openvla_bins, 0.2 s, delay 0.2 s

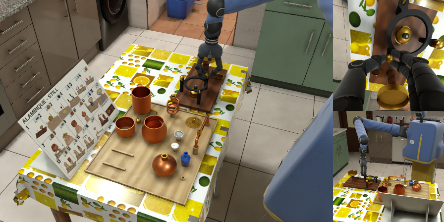R 203 -181 1592, 0 74 67, -98 -14 15, 8, tips 0 -16 177, 15 16 178, -15 14 178. Base. Camera 1046, 0 -74 -67

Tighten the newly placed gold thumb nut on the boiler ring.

128 128 128 128 160 156 0 128 128 128 128 128 128 128 128 128 128 128 128
